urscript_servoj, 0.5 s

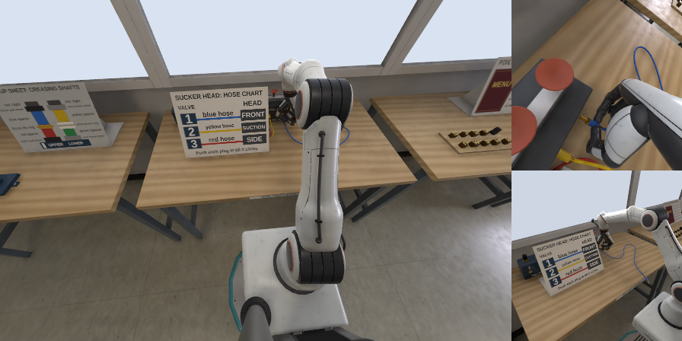R joints 5 41 72 -34 75 73, 753 -71 881, 8 42 -90, -2 -90 -43, 0, tips 25 51 154, 27 78 156, 9 64 89, -14 61 80, -31 59 72. Torso joints 463. Base. Camera 13 149 1518, 56 -5 -83, -10 -100 0
servoj([0.0892, 0.7118, 1.2562, -0.5904, 1.3088, 1.2678])
rq_move(255)
set_thumb([0.025, 0.051, 0.154])
set_index([0.027, 0.078, 0.156])
set_middle([0.009, 0.064, 0.089])
set_ring([-0.014, 0.061, 0.080])
set_little([-0.031, 0.059, 0.072])
set_torso([0.463])
set_base([0.000, 0.000, 0.0000])

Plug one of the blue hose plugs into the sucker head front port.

servoj([0.0958, 0.8017, 1.0981, -0.6352, 1.4859, 1.1715])
rq_move(254)
set_thumb([0.028, 0.067, 0.146])
set_index([0.029, 0.063, 0.148])
set_middle([0.009, 0.063, 0.090])
set_ring([-0.015, 0.061, 0.079])
set_little([-0.030, 0.059, 0.073])
